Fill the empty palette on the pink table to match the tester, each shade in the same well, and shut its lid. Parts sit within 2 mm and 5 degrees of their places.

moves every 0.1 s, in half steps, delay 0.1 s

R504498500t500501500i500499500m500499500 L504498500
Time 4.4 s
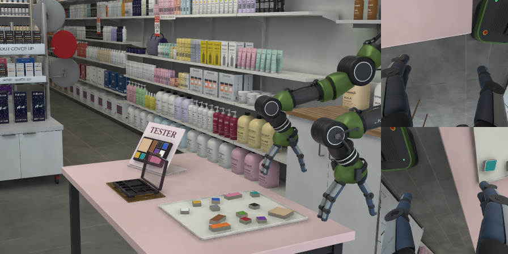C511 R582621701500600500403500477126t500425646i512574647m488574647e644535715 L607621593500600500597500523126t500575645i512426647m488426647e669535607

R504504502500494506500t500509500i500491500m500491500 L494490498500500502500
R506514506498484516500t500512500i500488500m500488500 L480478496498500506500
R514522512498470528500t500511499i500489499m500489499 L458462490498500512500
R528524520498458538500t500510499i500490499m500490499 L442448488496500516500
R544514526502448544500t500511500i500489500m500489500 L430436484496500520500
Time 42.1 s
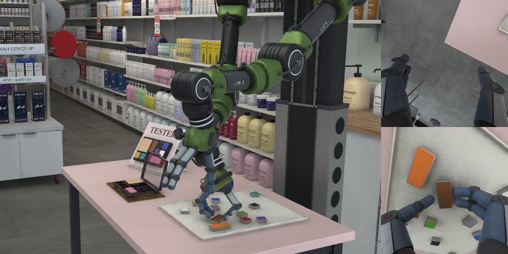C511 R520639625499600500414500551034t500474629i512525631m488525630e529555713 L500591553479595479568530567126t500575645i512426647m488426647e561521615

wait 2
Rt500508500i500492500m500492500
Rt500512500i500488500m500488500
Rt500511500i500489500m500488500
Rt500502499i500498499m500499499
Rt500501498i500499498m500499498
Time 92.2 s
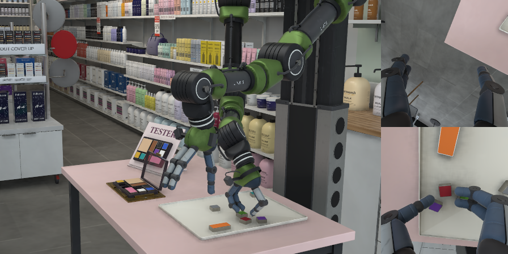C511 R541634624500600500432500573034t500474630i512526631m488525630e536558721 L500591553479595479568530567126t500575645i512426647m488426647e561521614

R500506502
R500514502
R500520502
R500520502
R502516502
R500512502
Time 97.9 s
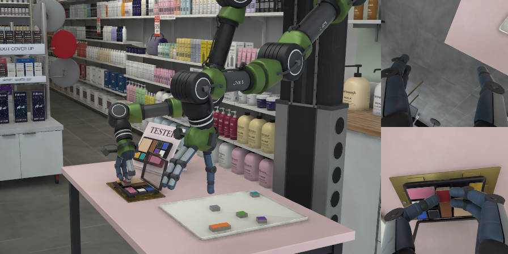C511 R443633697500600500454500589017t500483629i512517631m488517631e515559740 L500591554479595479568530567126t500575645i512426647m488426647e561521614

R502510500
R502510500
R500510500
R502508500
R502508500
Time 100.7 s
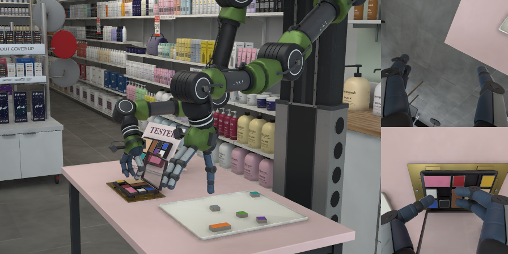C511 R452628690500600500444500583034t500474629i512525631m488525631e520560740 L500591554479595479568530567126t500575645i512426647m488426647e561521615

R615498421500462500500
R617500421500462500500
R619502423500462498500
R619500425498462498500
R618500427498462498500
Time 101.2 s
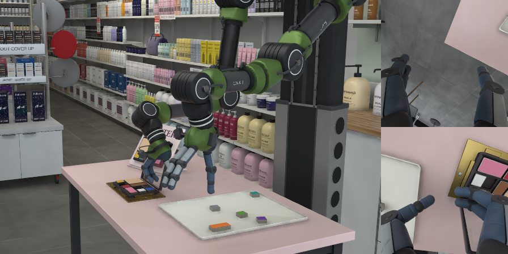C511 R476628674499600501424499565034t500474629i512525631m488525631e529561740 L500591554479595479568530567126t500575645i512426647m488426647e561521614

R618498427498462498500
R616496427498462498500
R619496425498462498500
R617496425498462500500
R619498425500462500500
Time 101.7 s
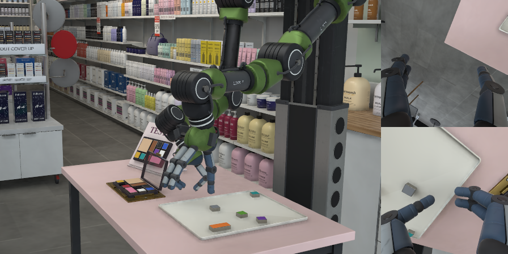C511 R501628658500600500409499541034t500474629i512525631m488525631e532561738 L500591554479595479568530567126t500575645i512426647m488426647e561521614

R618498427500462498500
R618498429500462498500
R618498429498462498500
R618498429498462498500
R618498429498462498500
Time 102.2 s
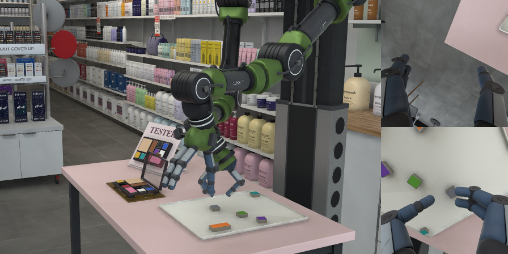C511 R525628643499600501401499515034t500474629i512525631m488525631e532560729 L500591554479595479568530567126t500575645i512426647m488426647e561521614

R616500429500464498500
R612504433500464498500
R596514443500468498500
R574524456498474498500
R546530472
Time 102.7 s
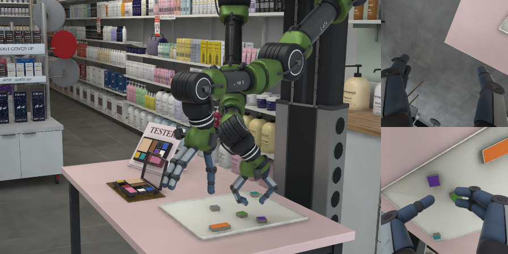C511 R548629628500600501401500489034t500474629i512525631m488525631e536555712 L500591553479595479568530567126t500575645i512426647m488426647e561521614

R524530488498492500500
R510522498
hold
R500502502
hold
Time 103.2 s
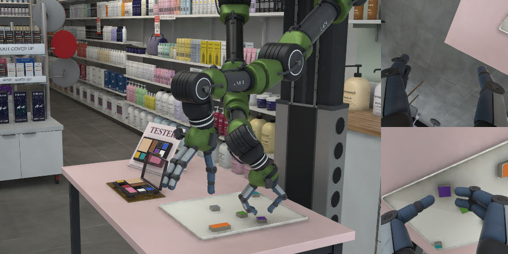C511 R553634626500600500401500484034t500474629i512525631m488525631e538552705 L500591553479595479568530567126t500575645i512426647m488426647e561521615

hold
hold
hold
R498498504
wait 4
R500506504
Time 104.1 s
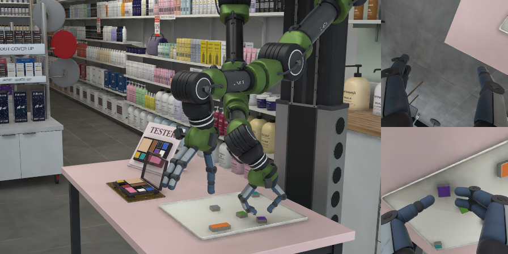C511 R553634626500600500401500484034t500474629i512525631m488525631e538552706 L500591553479595479568530567126t500575645i512426647m488426647e561521614

R500514504
R500520504
R500520502
R502516502
R502512502
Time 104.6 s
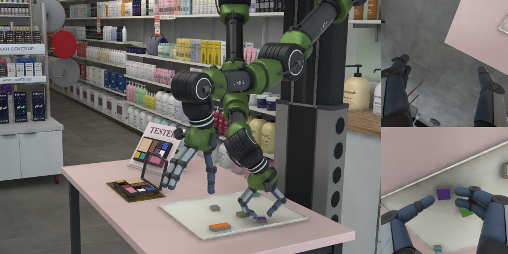C511 R553638626500600500401500484034t500474629i512525631m488525631e537552705 L500591553479595479568530567126t500575645i512426647m488426647e561521614

hold
R500504504
hold
hold
hold
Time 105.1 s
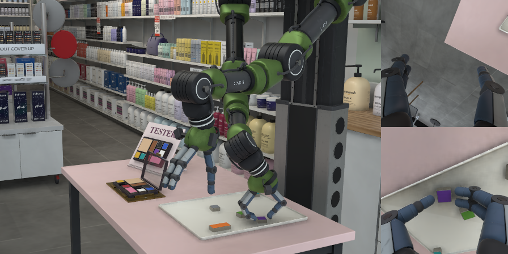C511 R553639626500600500401500484034t500474629i512525631m488525631e538551704 L500591553479595479568530567126t500575645i512426647m488426647e561521615

Rt500504500i500496500m500496500
Rt500512500i500488500m500488500
Ri500488500m500488500
Rt500501499i500498499m500499499
Rt500501498i500499498m500499498
Rt500501498i500499498m500499498
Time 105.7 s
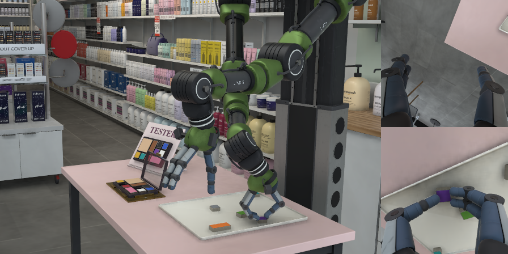C511 R553639626500600500401500484017t500483629i512517631m488517631e537551704 L500591553479595479568530567126t500575645i512426647m488426647e561521614

Rt500505499i500496499m500496499
R500496502i500495499m500495499
R500492502t500505499
R498476504
R492458508500502500500t500506497
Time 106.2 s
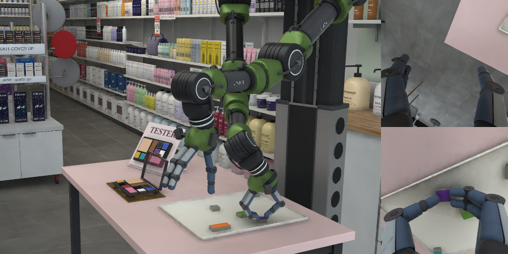C511 R553639626500600500401500484017t500483629i512517631m488517630e537551704 L500591553479595479568530567126t500575645i512426647m488426647e561521614

R474442520500510500500
R450438534500520500500
R422454553500530500500
R402472567500536500500
R389488577500540500500
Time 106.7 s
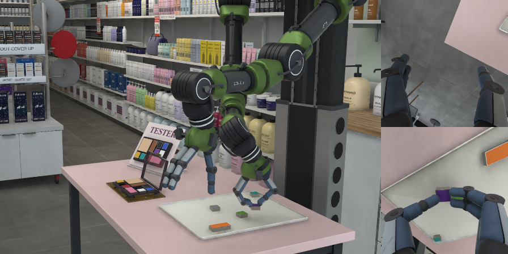C511 R546629630500600500400500493017t500483629i512517631m488517630e536556714 L500591553479595479568530567126t500575645i512426647m488426647e561521614

R383496577500542500500
R381498577500542500500
R379500575502542500500
R379500575502542502500
R379502575502542502500
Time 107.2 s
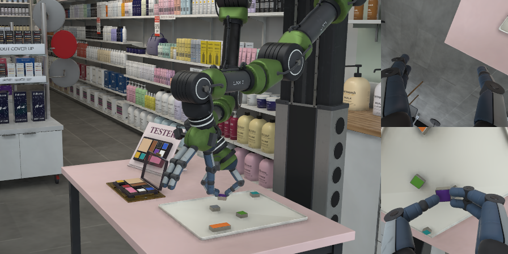C511 R522627645501600499403501522017t500483629i512517631m488517630e533560731 L500591554479595479568530567126t500575645i512426647m488426647e561521614

R380500573500542502500
R380500571500542502500
R380500571500542502500
R380500573502542502500
R379500577502542502500
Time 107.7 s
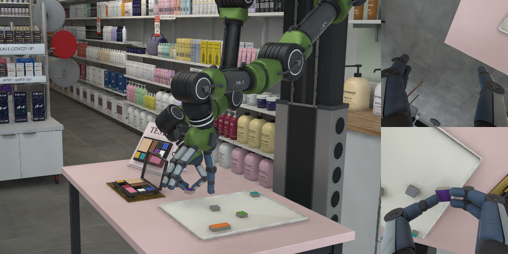C511 R496627660501600500414501551017t500483629i512517631m488517630e532561739 L500591554479595479568530567126t500575645i512426647m488426647e561521614

R381498579502542502500
R385498585500542502500
R389498589500542502500
R395500593500540502500
R403502591502538502500
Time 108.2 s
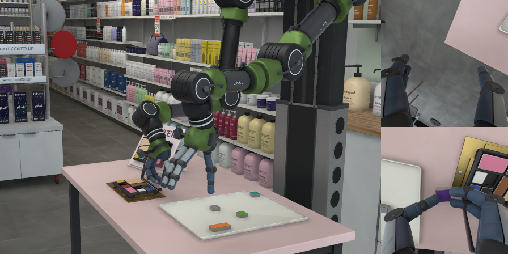C511 R472627677501600499433501575017t500483629i512517631m488517630e529561741 L500591554479595479568530567126t500575645i512426647m488426647e561521614

R417510583502534502500
R434518570502530502500
R458526546502520502500
R476526526
R492520510
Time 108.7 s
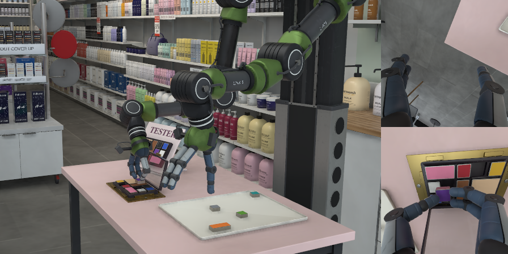C511 R455630693501600500453501588017t500483629i512517631m488517630e525561742 L500591554479595479568530567126t500575645i512426647m488426647e561521614

hold
hold
hold
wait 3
R502498500
hold
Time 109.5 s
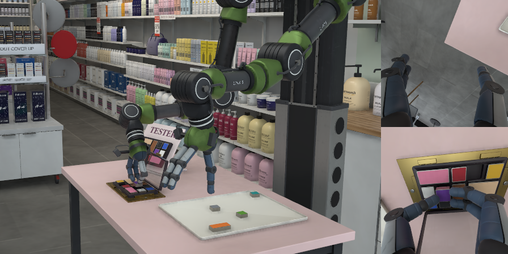C511 R454633694500600500454500589017t500483629i512517631m488517630e525561742 L500591554479595479568530567126t500575645i512426647m488426647e561521614

hold
R502504500
R504508500
R504512500t500507496i500496499m500497499
R504512502
R502510502
R502508502
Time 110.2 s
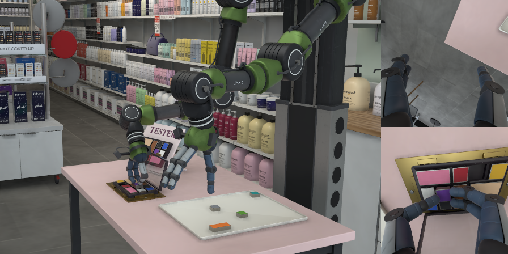C511 R454635694500600500454500589017t500483629i512517631m488517631e525561742 L500591554479595479568530567126t500575645i512426647m488426647e561521614

R502508500
R502506500
hold
hold
hold
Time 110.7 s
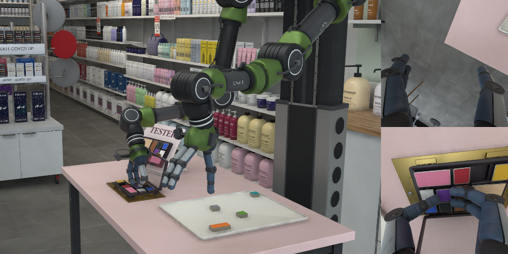C511 R454637694500600500454500589017t500484628i512517632m488518631e524561742 L500591554479595479568530567126t500575645i512426647m488426647e561521614

Rt500503499i500497499m500498499
Rt500500501i500499500m500499500
Rt500498500i500502500m500502500
Rt500497500i500503500m500503500
Rt500495500i500505500m500505500
Rt500493500i500507499m500507499
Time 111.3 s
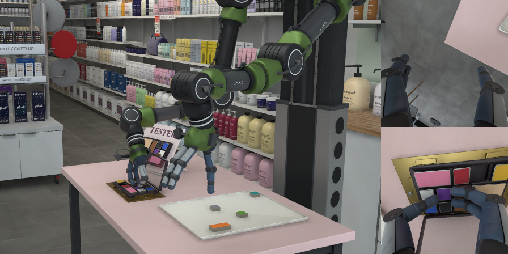C511 R454636694500600500454500589021t500481629i512519632m488519631e524561742 L500591554479595479568530567126t500575645i512426647m488426647e561521614

Rt500494500
hold
Ri500501500m500501500
Rt500499500
R502488500
R506470498
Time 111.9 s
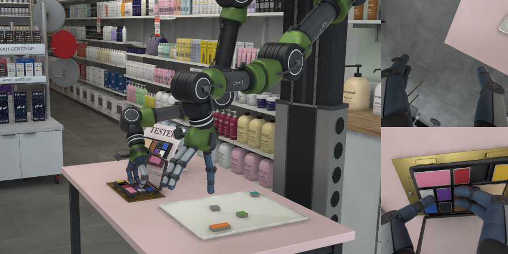C511 R454636694500600500454500589034t500474629i512525631m488525630e524561742 L500591554479595479568530567126t500575645i512426647m488426647e561521614

R518454484500494500500
R538448464500482500500
R562456440500468500500
R583470421500458500500
R599486411500452500500
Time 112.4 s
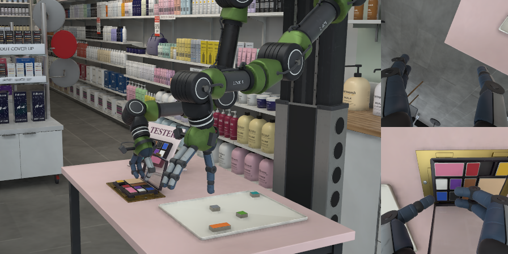C511 R460628687500600500444499583034t500474629i512525631m488525630e527561742 L500591554479595479568530567126t500575645i512426647m488426647e561521614

R609494413500450498500
R620498429498450498500
R630500455498450498500
R636502483498448498500
R640502507498448498500
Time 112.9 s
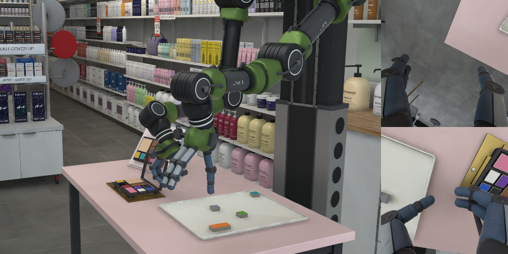C511 R484627672499600500419499558034t500474629i512525631m488525630e532561741 L500591553479595479568530567126t500575645i512426647m488426647e561521614

R640502519498448498500
R642502527500450498500
R642500529500450500500
R642500533500450500500
R640500533500450498500
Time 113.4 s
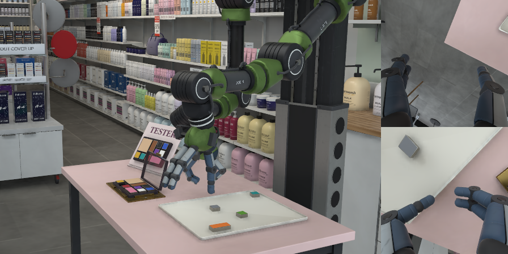C511 R514627676499600500403499524034t500474629i512525631m488525630e541562752 L500591554479595479568530567126t500575645i512426647m488426647e561521614

R640502535500450498500
R638502535500450498500
R636504535500452498500
R622510531500456496500
R604520527500462496500
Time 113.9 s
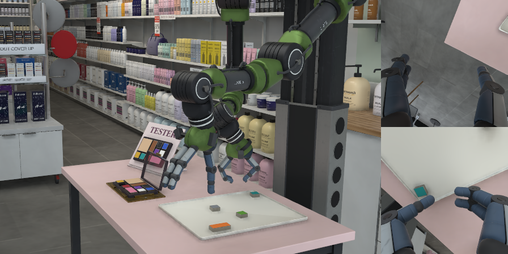C511 R542628683499600500401499489034t500474629i512525631m488525630e542560764 L500591554479595479568530567126t500575645i512426647m488426647e561521614

R574530518500472496500
R546534510500484498500
R522528504
R508518502
hold
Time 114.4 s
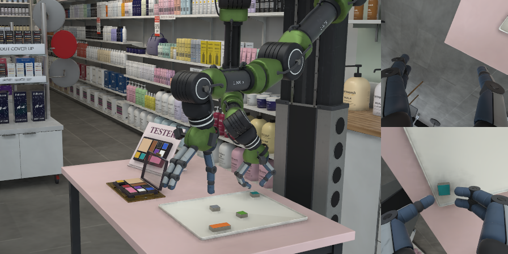C511 R555634686500600500404500473034t500474629i512525631m488525630e538560766 L500591554479595479568530567126t500575645i512426647m488426647e561521614

hold
hold
R502506500
R502514500
R500520500
R500520502
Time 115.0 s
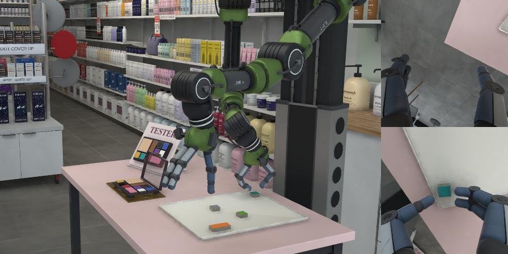C511 R555635686500600500404500473034t500474629i512525631m488525630e538560765 L500591554479595479568530567126t500575645i512426647m488426647e561521614

R500516502
R502512502
R502508502
R502506502
hold
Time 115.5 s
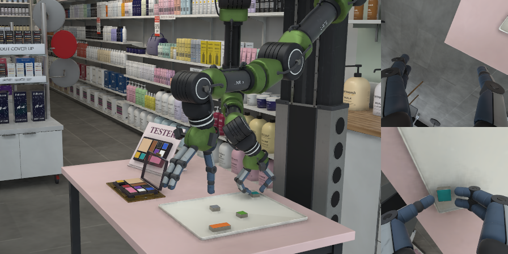C511 R555639686500600500404500473034t500474629i512525631m488525630e538560764 L500591554479595479568530567126t500575645i512426647m488426647e561521614

hold
hold
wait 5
Rt500508500i500491499m500492500
R500500502t500511500i500488499m500488500
Rt500511500i500489500m500488500
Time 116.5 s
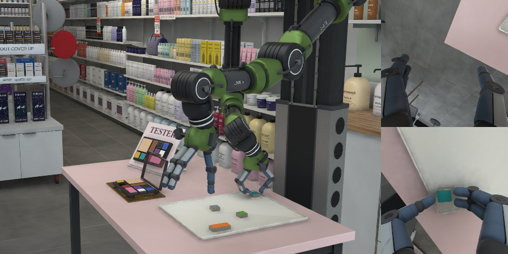C511 R555639686500600500404500473026t500478629i512521631m488522631e538560764 L500591554479595479568530567126t500575645i512426647m488426647e561521614

Rt500502499i500498499m500498499
Rt500501498i500499498m500499498
hold
R502500502t500504499i500496499m500496499
R502496502t500505499i500495499
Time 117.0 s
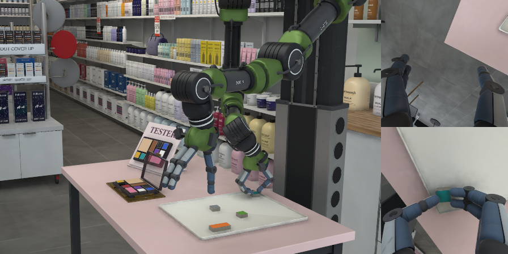C511 R555639686500600500404500473017t500483628i512517630m488517630e538560764 L500591554479595479568530567126t500575645i512426647m488426647e561521614

R500484502
R498468502
R484452500500504500500m500496498
R464442496500512500500t500506497
R432446488500522500500
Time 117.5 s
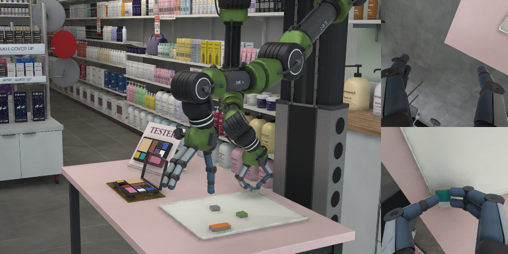C511 R553634686500600500403500474017t500483629i512516631m488517631e539560766 L500591554479595479568530567126t500575645i512426647m488426647e561521614

R402462481500532500500
R378480477500538502500
R368492477500542502500
R366498479500542502500
R366498479500542502500
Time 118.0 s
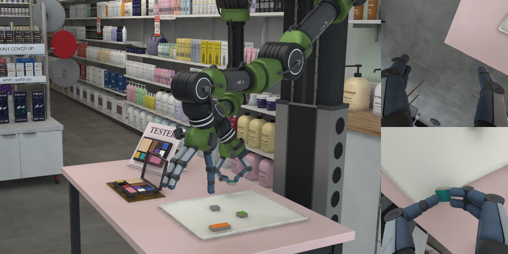C511 R531627681501600500400501498016t500483629i512516631m488517631e543561763 L500591554479595479568530567126t500575645i512426647m488426647e561521614

R366498477500542502500
R364496475500542502500
R364492475500542502500
R366488475500542502500
R366486479500544502500
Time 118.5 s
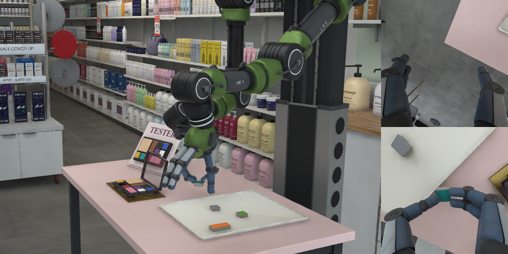C511 R503627676501600500404501528016t500483629i512516631m488517631e541562750 L500591554479595479568530567126t500575645i512426647m488426647e561521614

R366488489502544502500
R366490509502542502500
R370494529500542502500
R378498549500542502500
R386502565500542502500
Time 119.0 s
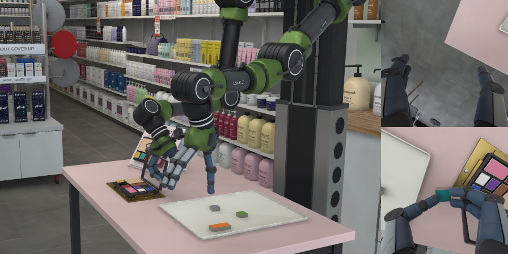C511 R475625676501600500417501556016t500483629i512516631m488517631e529561740 L500591553479595479568530567126t500575645i512426647m488426647e561521614

R391506577500542502500
R395508585500542502500
R399508589502542502500
R405510589502540502500
R415514581502536502500
